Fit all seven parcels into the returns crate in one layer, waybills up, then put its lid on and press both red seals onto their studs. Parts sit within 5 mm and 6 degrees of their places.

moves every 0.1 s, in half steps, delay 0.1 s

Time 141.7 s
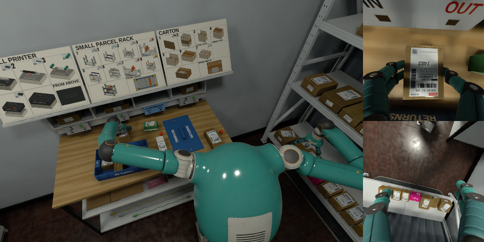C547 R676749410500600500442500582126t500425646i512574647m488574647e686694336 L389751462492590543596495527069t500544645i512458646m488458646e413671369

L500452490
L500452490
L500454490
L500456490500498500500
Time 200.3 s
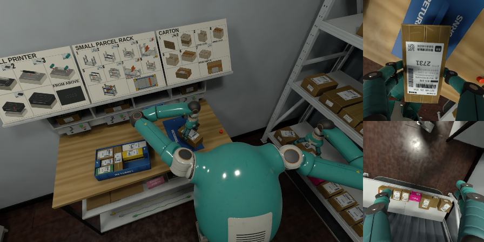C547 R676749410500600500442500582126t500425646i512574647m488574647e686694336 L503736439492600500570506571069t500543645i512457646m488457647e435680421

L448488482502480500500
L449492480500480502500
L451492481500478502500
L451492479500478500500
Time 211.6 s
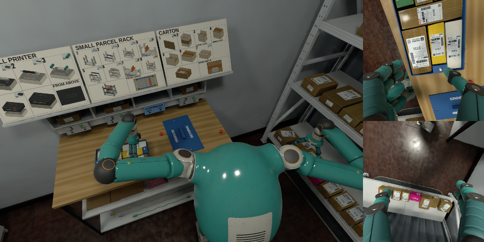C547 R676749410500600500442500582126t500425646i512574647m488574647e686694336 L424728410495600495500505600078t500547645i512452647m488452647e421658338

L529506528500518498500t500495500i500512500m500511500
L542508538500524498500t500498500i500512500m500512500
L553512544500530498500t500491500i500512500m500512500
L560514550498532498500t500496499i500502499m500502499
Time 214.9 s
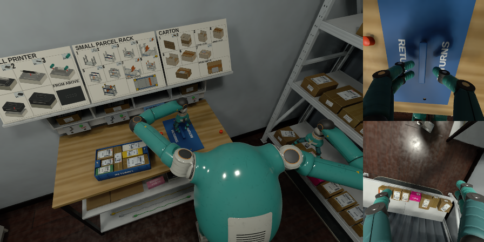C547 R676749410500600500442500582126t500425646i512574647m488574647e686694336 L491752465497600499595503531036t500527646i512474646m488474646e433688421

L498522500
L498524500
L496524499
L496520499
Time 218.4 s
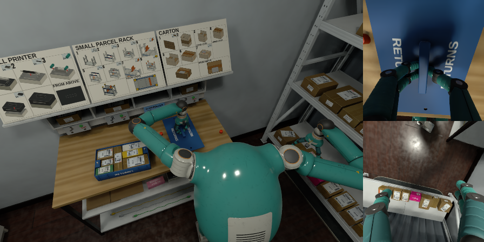C547 R676749410500600500442500582126t500425646i512574647m488574647e686694336 L491755463498600499595502531012t500515645i512486646m488486646e432690419

L499480496
L500486498
hold
hold
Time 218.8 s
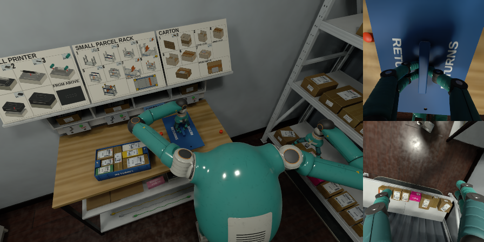C547 R676749410500600500442500582126t500425646i512574647m488574647e686694336 L491751463498600499595502531012t500515645i512486646m488486646e432688419

hold
L499492496500498500500
L496486491500494500500
L490478486500490500500
L487474481500486500500
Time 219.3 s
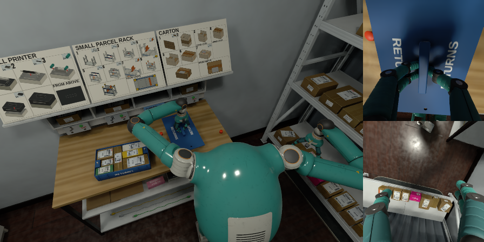C547 R676749410500600500442500582126t500425646i512574647m488574647e686694336 L490749462498600499594502533012t500515645i512486646m488486646e431687418

L486466477500482500500
L485460471500480500500
L479460470500480500500e480468468
L475462471500478500500
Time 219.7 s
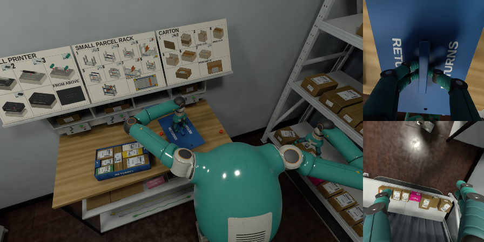C547 R676749410500600500442500582126t500425646i512574647m488574647e686694336 L487743457498600499590502544012t500515645i512486646m488486646e428683414

L470468474500478500500
L466478473498478500500
L460484474500478500500
L456490474500478500500
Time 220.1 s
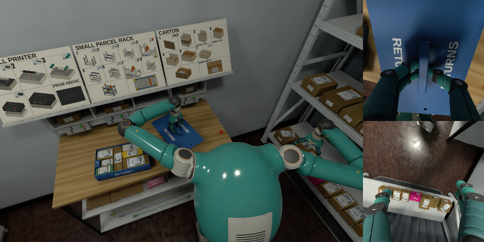C547 R676749410500600500442500582126t500425646i512574647m488574647e686694336 L481736451498600499581502558012t500515645i512486646m488486646e423678406

L453494477500476500500
L451496477498476500500
L451496477498478500500
L451496477500478502500
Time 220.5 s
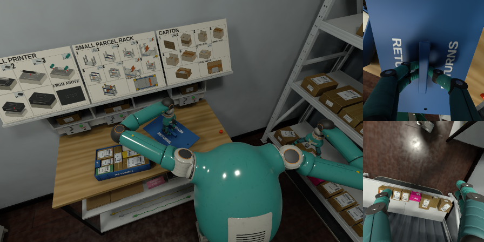C547 R676749410500600500442500582126t500425646i512574647m488574647e686694336 L471735446499600498570502571012t500515645i512486646m488486646e418675395

L451496479500478502500
L451496477500476500500t500474487m500521490
L451496477500476500500
L452496475500478500500
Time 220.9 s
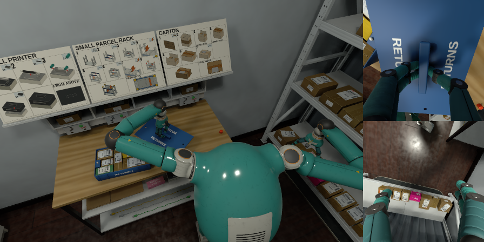C547 R676749410500600500442500582126t500425646i512574647m488574647e686694336 L460735441499600498557502582012t500515645i512486646m488486646e415672384

L452496475500478500500
L453496477500476500500
L453496477500476502500
L452496475500478502500
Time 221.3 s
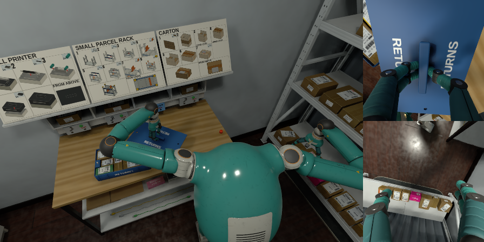C547 R676749410500600500442500582126t500425646i512574647m488574647e686694336 L450734436499600498542502591012t500515645i512486646m488486646e414669373

L451496477500478500500
L449498476500478500500
L449498476500478500500
L451498477500478500500e505492460
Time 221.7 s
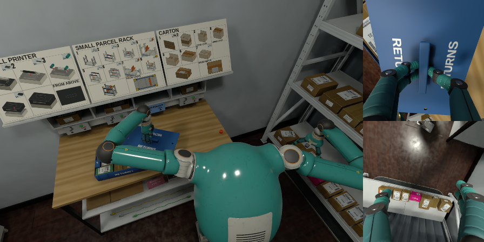C547 R676749410500600500442500582126t500425646i512574647m488574647e686694336 L439734431499600498526502596012t500515645i512486646m488486646e414665363

L451498477500480502500
L451498477500482502500
L449498476500484500500
L451500477500484500500
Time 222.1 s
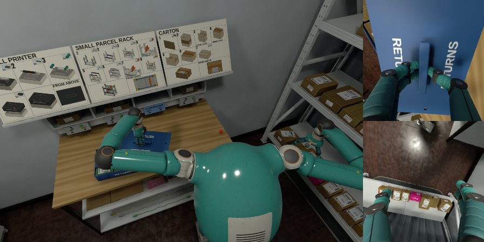C547 R676749410500600500442500582126t500425646i512574647m488574647e686694336 L429734426499600498511502599012t500515645i512486646m488486646e416663355

L451500477500484500500
L449500476500484500500
L449500476500484500500
L451498479500484502500
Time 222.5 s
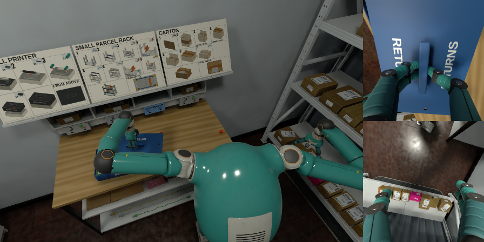C547 R676749410500600500442500582126t500425646i512574647m488574647e686694336 L418734421500600498499502600012t500515645i512486646m488486646e417661349

L451498477500484502500
L451500477500484500500e503502484
L453502477500484500500
L455504479500486500500
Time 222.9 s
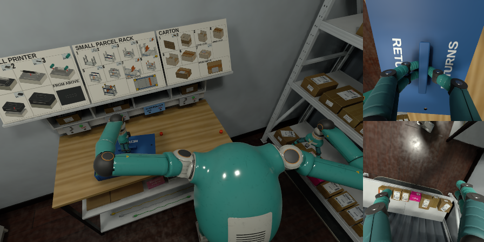C547 R676749410500600500442500582126t500425646i512574647m488574647e686694336 L407735417500600498488502599012t500515645i512486646m488486646e419660346

L463506483500490502500
L470508488500494502500
L476508489
L483506493500498500500
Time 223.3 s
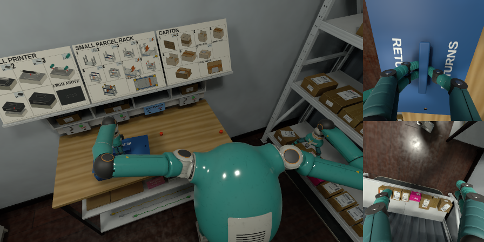C547 R676749410500600500442500582126t500425646i512574647m488574647e686694336 L399736413500600498480502598012t500515645i512486646m488486646e419660345

L493502497
hold
L500498500t500475487i500521490m500522489
hold
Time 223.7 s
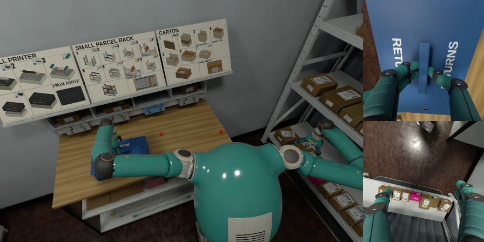C547 R676749410500600500442500582126t500425646i512574647m488574647e686694336 L397737412500600497479502598012t500515645i512486646m488486646e419660345

hold
hold
L502500500
L502502500
L502504500
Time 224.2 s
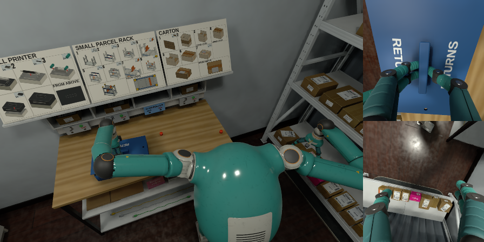C547 R676749410500600500442500582126t500425646i512574647m488574647e686694336 L397737412500600498479502598012t500515645i512486646m488486646e419660345

L502504500
L502504500
L502504500
L502504500
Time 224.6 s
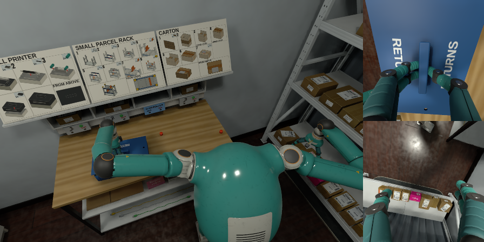C547 R676749410500600500442500582126t500425646i512574647m488574647e686694336 L397739412500600497479502598012t500515645i512486646m488486646e419660345

L502502500
L502500500
hold
hold
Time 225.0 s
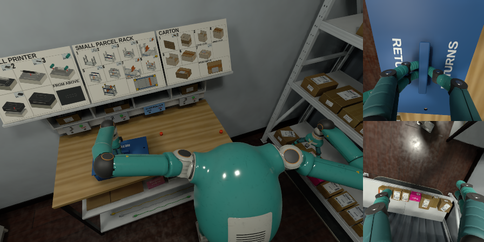C547 R676749410500600500442500582126t500425646i512574647m488574647e686694336 L397740412500600497479502598012t500515645i512486646m488486646e419660345

hold
L500500500
hold
L502502498
L502502498
L500502498
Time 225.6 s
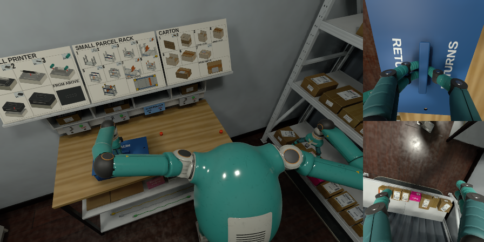C547 R676749410500600500442500582126t500425646i512574647m488574647e686694336 L398740412500600498479502598012t500515645i512486646m488486646e419660345

L500502500
L500504500
L500504500
L500504500
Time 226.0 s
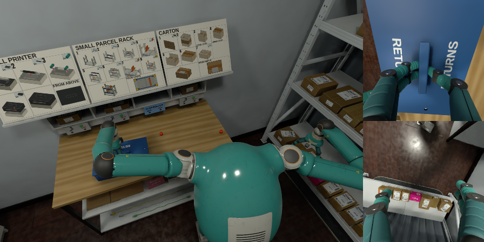C547 R676749410500600500442500582126t500425646i512574647m488574647e686694336 L397741412500600497479503598012t500515645i512486646m488486646e419660346

L500502500
L500502500
L500502500
L500504500
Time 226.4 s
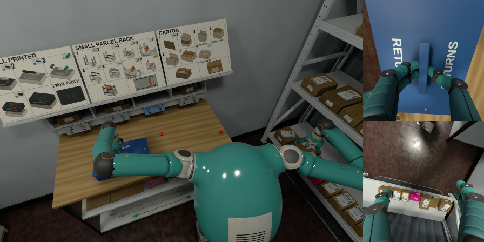C547 R676749410500600500442500582126t500425646i512574647m488574647e686694336 L397742412500600497479502598012t500515645i512486646m488486646e418660346

L500504500
L500504498
L500504498
L500504500
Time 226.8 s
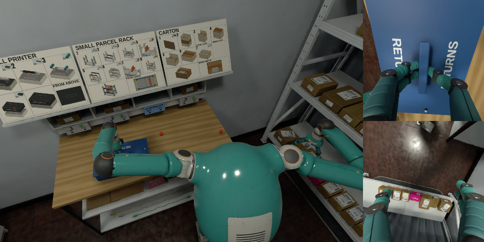C547 R676749410500600500442500582126t500425646i512574647m488574647e686694336 L397744412500600497479503598012t500515645i512486646m488486646e418660346

L502504502
L500504500
L500504500
L500506500
L500508500
L500498500
hold
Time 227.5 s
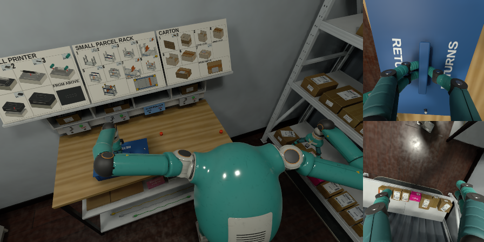C547 R676749410500600500442500582126t500425646i512574647m488574647e686694336 L397744412500600498479502598012t500515645i512486646m488486646e418660347

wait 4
L500500500
L500504500
L500506500
L500508500
hold
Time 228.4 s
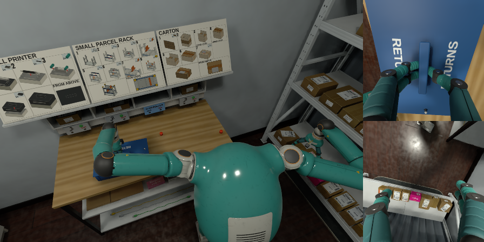C547 R676749410500600500442500582126t500425646i512574647m488574647e686694336 L397744412500600498479502598012t500515645i512486646m488486646e418660347

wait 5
L500508500
hold
hold
Lt500485494i500513495m500514495
Lt500497499i500502499m500503499
Lt500501500i500499500m500499500
Lt500502500i500498500m500498500
L500506500t500503500i500497500m500497500
Lt500507500i500494500m500494500
L500500498t500514500i500489500m500488500
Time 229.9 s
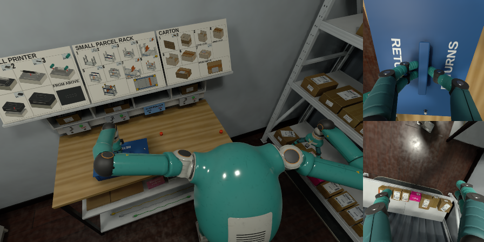C547 R676749410500600500442500582126t500425646i512574647m488574647e686694336 L397745412500600498479502598017t500517645i512483646m488483646e418660347

L502494500t500516500i500491500m500491500
L502484500t500513500m500494500
L504476501t500502500
L504472501
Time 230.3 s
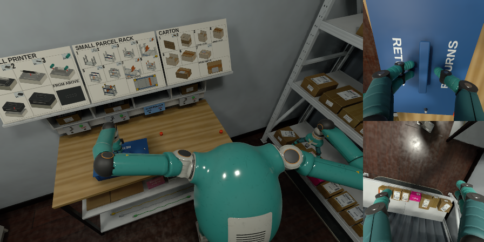C547 R676749410500600500442500582126t500425646i512574647m488574647e686694336 L398743412500600497479502598042t500532645i512473646m488473646e418660346

L504472501t500496500
L502472500
L502476500
L502482500
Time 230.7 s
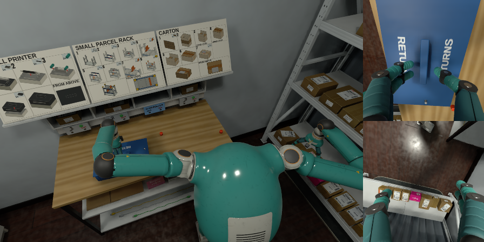C547 R676749410500600500442500582126t500425646i512574647m488574647e686694336 L398737412500600498479502598040t500530645i512473646m488472646e419659345

L502488500
hold
hold
hold
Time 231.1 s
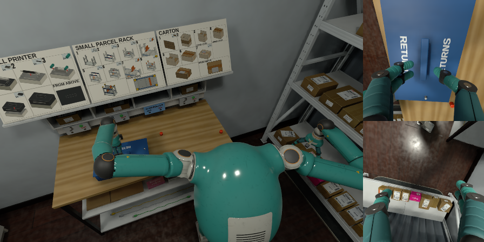C547 R676749410500600500442500582126t500425646i512574647m488574647e686694336 L399734412500600498479502598040t500529645i512473646m488472646e420658344

L507500507
L515498517
L524498525
L533498533
L541498540
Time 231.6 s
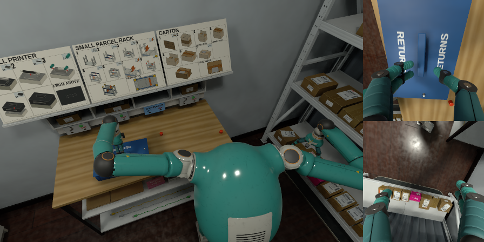C547 R676749410500600500442500582126t500425646i512574647m488574647e686694336 L402734415500600497479502598040t500529645i512473646m488472646e419659346

L548500546500502500500
L552502548
L554502549500502498500
L555502545
